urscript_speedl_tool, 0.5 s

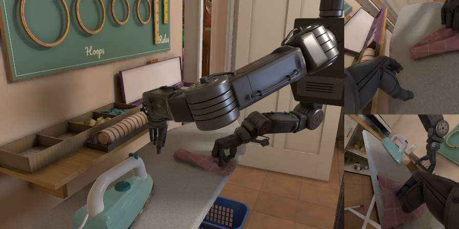R 160 476 929, -36 93 -13, -87 -38 -32, 0, tips 18 36 68, 15 36 103, 5 36 62, -8 34 56, -19 32 50. L -42 407 921, -10 99 -8, -8 -9 -99, 60, tips 12 -3 104, 18 -76 105, 4 -76 105, -10 -76 102, -23 -76 91. Base. Camera 1366, 0 30 95, 100 0 0

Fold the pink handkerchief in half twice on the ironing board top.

speedl(in_tool([-0.029, 0.025, 0.011, 0.00, 0.00, 0.00]), a=5) # right
rq_move(255) # right
set_thumb([0.000, 0.000, 0.000]) # right
set_index([-0.001, 0.008, 0.002]) # right
set_middle([0.000, 0.000, 0.000]) # right
set_ring([0.000, 0.000, 0.000]) # right
set_little([0.000, 0.000, 0.000]) # right
speedl(in_tool([0.000, 0.000, 0.000, 0.00, 0.00, 0.00]), a=5) # left
rq_move(64) # left
set_thumb([0.000, 0.000, 0.000]) # left
set_index([0.000, 0.000, 0.000]) # left
set_middle([0.000, 0.000, 0.000]) # left
set_ring([0.000, 0.000, 0.000]) # left
set_little([0.000, 0.000, 0.000]) # left
set_base([0.000, 0.000, 0.000])
